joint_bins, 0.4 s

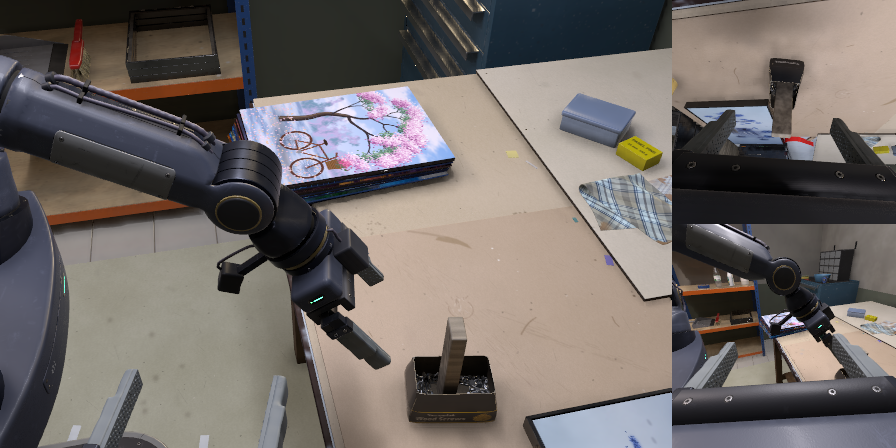R joints 62 21 14 105 50 95 37, 366 -306 292, 31 95 -7, 95 -30 6, 110. L joints -75 74 -59 81 44 31 3, 550 -155 168, 57 -12 -82, 20 98 0, 110. Torso joints 531. Camera 402 -640 753, 16 73 -67, 98 -21 0

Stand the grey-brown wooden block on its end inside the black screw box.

128 128 128 128 128 128 128 255 124 128 124 131 133 130 125 255 128
